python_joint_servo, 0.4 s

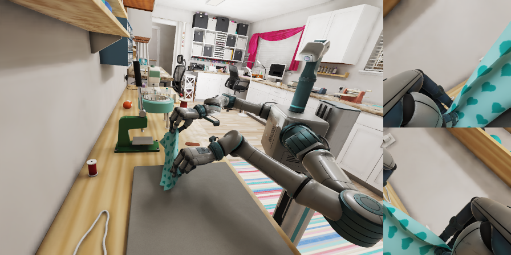R joints 96 14 93 95 19 49 -137, 574 224 149, 55 34 -76, 45 65 61, 0, tips 17 30 120, 22 45 118, 4 41 120, -8 28 64, -17 31 57. L joints 129 101 52 140 -134 -91 110, 502 382 72, 48 23 -84, -68 -50 -53, 0, tips 17 -43 122, 24 -60 122, 6 -54 124, -8 -29 64, -17 -31 56. Torso joints 627. Camera 402 848 431, 13 -92 -37, -98 -19 11
right.servo_j([1.667, 0.243, 1.623, 1.666, 0.325, 0.857, -2.392])
right.gripper.move(0.000)
right.move_thumb(0.017, 0.030, 0.120)
right.move_index(0.022, 0.045, 0.118)
right.move_middle(0.004, 0.041, 0.120)
right.move_ring(-0.008, 0.028, 0.064)
right.move_little(-0.017, 0.031, 0.057)
left.servo_j([2.259, 1.760, 0.902, 2.443, -2.339, -1.582, 1.924])
left.gripper.move(0.000)
left.move_thumb(0.017, -0.043, 0.122)
left.move_index(0.024, -0.060, 0.122)
left.move_middle(0.006, -0.054, 0.124)
left.move_ring(-0.008, -0.029, 0.064)
left.move_little(-0.017, -0.031, 0.056)
torso.move(0.627)

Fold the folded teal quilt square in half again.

right.servo_j([1.648, 0.278, 1.601, 1.743, 0.262, 0.875, -2.359])
right.move_thumb(0.016, 0.038, 0.117)
right.move_index(0.021, 0.041, 0.116)
right.move_middle(0.005, 0.038, 0.118)
right.move_ring(-0.008, 0.028, 0.063)
right.move_little(-0.016, 0.031, 0.058)
left.servo_j([2.244, 1.802, 0.905, 2.473, -2.290, -1.577, 1.865])
left.move_thumb(0.017, -0.063, 0.113)
left.move_index(0.023, -0.053, 0.121)
left.move_middle(0.005, -0.041, 0.118)
left.move_ring(-0.008, -0.029, 0.063)
left.move_little(-0.016, -0.031, 0.057)
